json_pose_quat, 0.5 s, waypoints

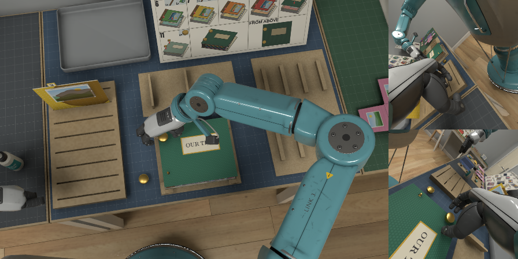R 475 -105 58, 0 0 -100, -3 100 0, 47, tips 15 17 124, 25 79 125, 6 80 125. L 345 227 94, 0 0 -100, -1 100 0, 23, tips 16 -20 106, 17 -73 107, 6 -44 74. Base. Camera 199 -143 979, 29 -4 -95, -14 -99 0
{"right": {"position": [0.475, -0.105, 0.058], "rotation": [0.002, -0.015, 1.000, 0.000], "gripper": 0.047, "thumb": [0.015, 0.017, 0.124], "index": [0.025, 0.079, 0.125], "middle": [0.006, 0.080, 0.125]}, "left": {"position": [0.345, 0.227, 0.094], "rotation": [0.000, 0.005, -1.000, -0.001], "gripper": 0.023, "thumb": [0.016, -0.020, 0.106], "index": [0.017, -0.073, 0.107], "middle": [0.006, -0.044, 0.074]}, "base": [0.000, 0.000, 0.000]}

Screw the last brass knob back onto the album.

{"right": {"gripper": 0.042, "thumb": [0.015, 0.018, 0.124], "index": [0.024, 0.076, 0.126], "middle": [0.006, 0.076, 0.125]}, "left": {"thumb": [0.016, -0.020, 0.107], "index": [0.016, -0.073, 0.107], "middle": [0.007, -0.044, 0.073]}}
